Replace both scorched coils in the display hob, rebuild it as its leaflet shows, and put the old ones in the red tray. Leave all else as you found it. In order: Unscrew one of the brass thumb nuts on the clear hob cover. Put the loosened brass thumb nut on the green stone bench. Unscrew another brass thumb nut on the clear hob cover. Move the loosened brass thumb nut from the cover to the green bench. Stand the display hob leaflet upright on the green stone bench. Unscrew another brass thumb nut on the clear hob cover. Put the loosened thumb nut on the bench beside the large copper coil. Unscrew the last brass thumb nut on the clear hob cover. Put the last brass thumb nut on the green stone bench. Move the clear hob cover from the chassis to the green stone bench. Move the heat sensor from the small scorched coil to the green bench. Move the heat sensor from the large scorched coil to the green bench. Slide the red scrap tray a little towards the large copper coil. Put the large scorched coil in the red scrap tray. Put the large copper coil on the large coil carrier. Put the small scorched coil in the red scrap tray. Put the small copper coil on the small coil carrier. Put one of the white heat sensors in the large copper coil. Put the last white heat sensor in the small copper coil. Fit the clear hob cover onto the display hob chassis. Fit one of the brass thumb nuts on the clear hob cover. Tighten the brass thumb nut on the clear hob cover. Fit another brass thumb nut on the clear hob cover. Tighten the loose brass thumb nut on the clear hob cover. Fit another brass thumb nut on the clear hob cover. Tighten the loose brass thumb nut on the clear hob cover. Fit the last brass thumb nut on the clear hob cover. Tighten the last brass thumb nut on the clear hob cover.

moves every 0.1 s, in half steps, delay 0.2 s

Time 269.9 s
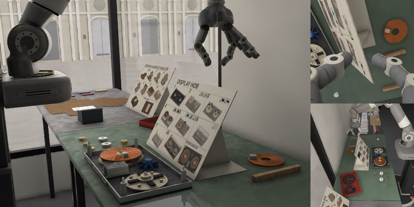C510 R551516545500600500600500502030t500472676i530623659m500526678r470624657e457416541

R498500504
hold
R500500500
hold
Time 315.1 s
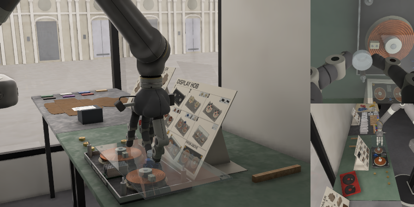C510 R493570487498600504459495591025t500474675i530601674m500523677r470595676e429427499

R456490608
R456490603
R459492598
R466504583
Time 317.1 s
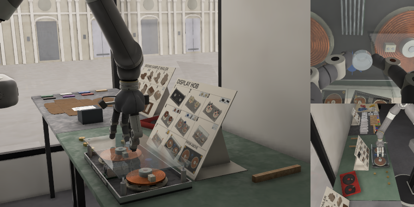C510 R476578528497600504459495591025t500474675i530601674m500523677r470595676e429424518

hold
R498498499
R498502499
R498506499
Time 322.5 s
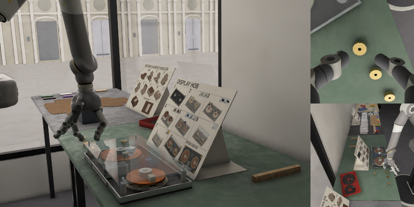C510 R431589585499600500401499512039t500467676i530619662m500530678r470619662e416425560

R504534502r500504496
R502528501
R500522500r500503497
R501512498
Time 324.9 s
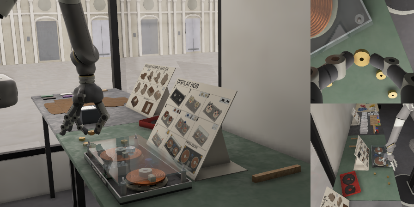C510 R438578571501600500402501517023t500475675i530599675m500521677r470597675e414417543

R543488390500518500500i500498501r500497501e507488432
R543488390500518500500
R543488390498518499500
R543486390498518499500
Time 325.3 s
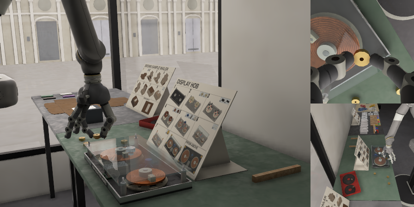C510 R448575546500600500405500531023t500475675i530596676m500521677r470594676e416414527

R543486390500518500500
R545486390500518500500
R545486390497518501500
R544486392497518501500
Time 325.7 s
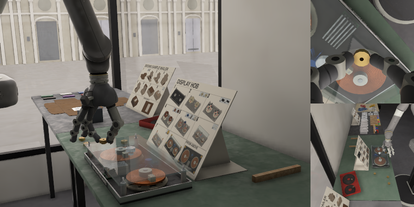C510 R457572522500600501410500543023t500475675i530595676m500521677r470594676e415414510

R542486391498518499500
R543488390498518499500e501510456
R542488391498518499500e504512460
R541490398498516499500e506516461
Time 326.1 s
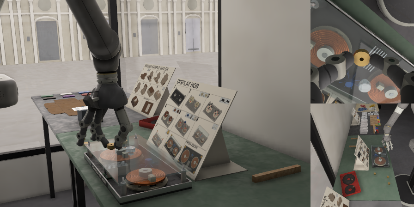C510 R467569497500600500417500555023t500475675i530595676m500521677r470594676e415416499

R534500412500514500500
R526514433500512500500
R517524461
R507528486498502499500
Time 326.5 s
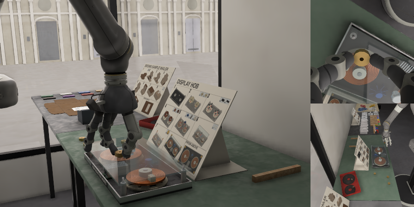C510 R474569477500600500424499564023t500475675i530595676m500521677r470594676e418420490

R502518496
hold
hold
hold
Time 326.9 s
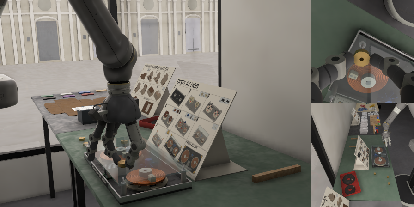C510 R475573475500600500424500565023t500475675i530595676m500521677r470594676e420423488

hold
R497514501
R497528501
R497530501e512518484
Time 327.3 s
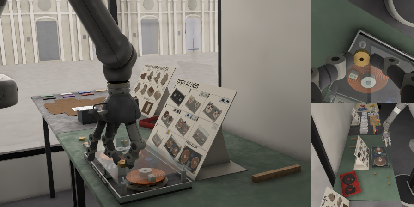C510 R475574475500600500424500565023t500475675i530595676m500521677r470594676e421423488

R498524499e507514481
R498514499501500498500
hold
hold
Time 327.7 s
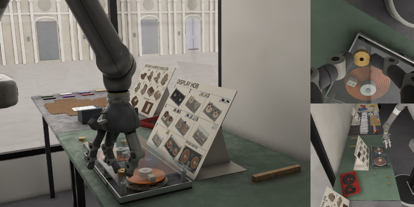C510 R475580475500600500424500565023t500475675i530595676m500521677r470594676e423427485

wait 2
R500500500
R500502500
R501506498
R501508498
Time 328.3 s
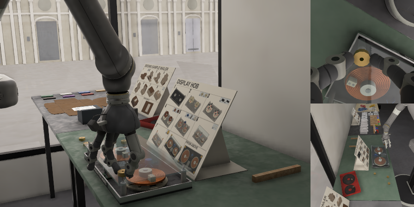C510 R475580475500600500424500565023t500475675i530595676m500521677r470594676e423427485

R500508500
R499508502
hold
R500502500
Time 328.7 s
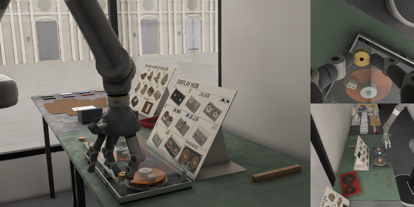C510 R475582475500600500424500565023t500475675i530595676m500521677r470594676e424428484

hold
hold
R500500500500548500500t500509497i500499500m500487495
R500500500500596500500m500486495
R500500500499608502500t500510497m500485494
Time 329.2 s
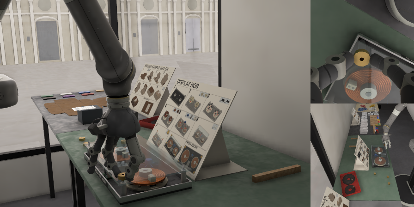C510 R475582475501600500435500576023t500475675i530595676m500521677r470594676e425428486

R500500500500608500500m500485495
R500500500500610500500
R498500499500610500500
R498500499500608500500e517502546
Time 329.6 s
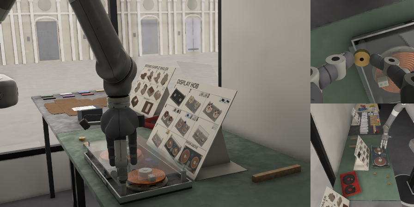C510 R475582475500600500514500599022t500475675i530594676m500521677r470594676e428428494

R497500501500608500500
R499500502500610500500
R499500502500608500500
R497500501500608500500
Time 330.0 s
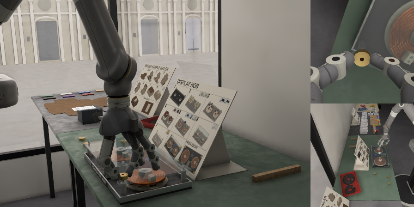C510 R475582475500600500584500554022t500476675i530594676m500521677r470594676e432428504

R497500501500608500500
R499500502500608500500
R499502502500608500500
R499502502500608500500e518522554
